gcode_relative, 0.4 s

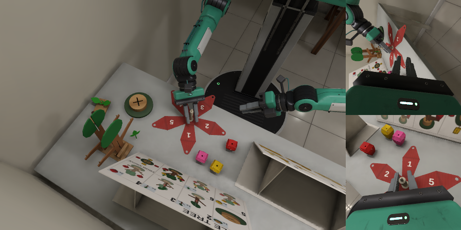R 504 -232 32, 61 41 -68, 56 -83 0, 23. L 404 -58 68, 21 -80 -57, -15 55 -82, 15. Base. Camera 918 -153 888, -42 -16 -89, -37 93 1

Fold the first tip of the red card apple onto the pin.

T1 G91 G1 X0.1 Y1.0 Z-0.4 A0.0 B0.0 C0.0 S0.0
